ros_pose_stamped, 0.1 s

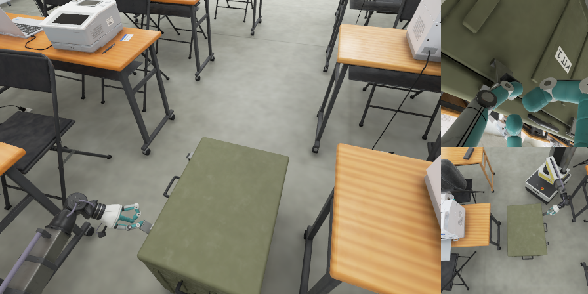R 558 384 431, 71 -36 -61, 41 91 -7, 12, tips 0 4 145, 17 9 109, -17 9 108. Camera 690 -159 1352, 27 62 -74, 90 -43 -4
pose: {position: {x: 0.5578, y: 0.3839, z: 0.4311}, orientation: {x: 0.172, y: 0.880, z: -0.123, w: 0.425}}
gripper: {position: 0.0119}
thumb: {thumb_x: 0.0000, thumb_y: 0.0038, thumb_z: 0.1448}
index: {index_x: 0.0166, index_y: 0.0093, index_z: 0.1086}
middle: {middle_x: -0.0167, middle_y: 0.0093, middle_z: 0.1079}

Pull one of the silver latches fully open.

pose: {position: {x: 0.5583, y: 0.3834, z: 0.4226}, orientation: {x: 0.218, y: 0.879, z: -0.095, w: 0.412}}
gripper: {position: 0.0165}
thumb: {thumb_x: 0.0000, thumb_y: -0.0112, thumb_z: 0.1518}
index: {index_x: 0.0164, index_y: 0.0093, index_z: 0.1089}
middle: {middle_x: -0.0168, middle_y: 0.0093, middle_z: 0.1078}
